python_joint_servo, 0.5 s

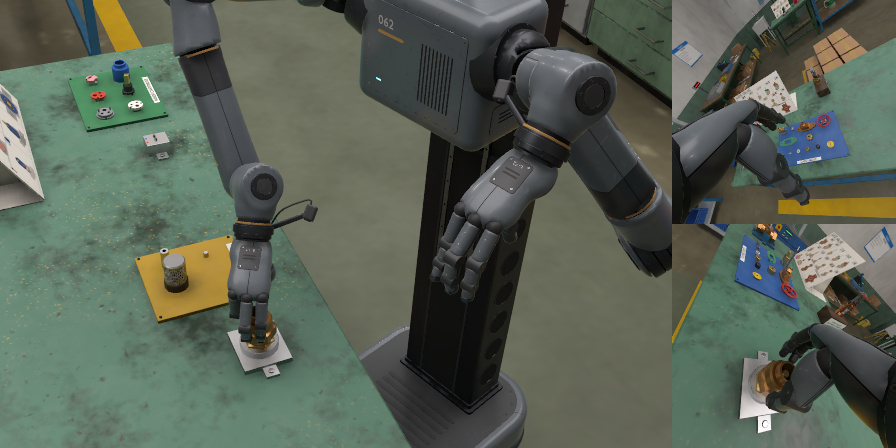R joints 101 37 -133 109 9 -25 117, 497 32 74, 0 -1 -100, 76 65 0, 59, tips 17 9 123, 27 84 125, 6 84 124, -13 40 66. L joints 14 63 31 129 71 -109 26, 451 406 430, 0 0 -100, -100 0 0, 96, tips 17 13 122, 29 -106 123, 6 -107 125, -18 -107 121. Torso joints 703. Base. Camera 1121 857 1106, -54 -56 -63, -73 68 2
right.servo_j([1.762, 0.641, -2.321, 1.904, 0.151, -0.443, 2.049])
right.gripper.move(0.059)
right.move_thumb(0.017, 0.009, 0.123)
right.move_index(0.027, 0.084, 0.125)
right.move_middle(0.006, 0.084, 0.124)
right.move_ring(-0.013, 0.040, 0.066)
left.servo_j([0.245, 1.106, 0.542, 2.243, 1.246, -1.909, 0.460])
left.gripper.move(0.096)
left.move_thumb(0.017, 0.013, 0.122)
left.move_index(0.029, -0.106, 0.123)
left.move_middle(0.006, -0.107, 0.125)
left.move_ring(-0.018, -0.107, 0.121)
torso.move(0.703)
base.move(0.000, 0.000, 0.000)

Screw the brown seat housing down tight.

right.servo_j([1.563, 0.650, -2.126, 1.431, -0.257, 0.568, 1.422])
right.gripper.move(0.060)
right.move_thumb(0.016, 0.009, 0.123)
right.move_ring(-0.013, 0.040, 0.067)
left.servo_j([0.240, 1.103, 0.542, 2.245, 1.243, -1.907, 0.457])
torso.move(0.704)
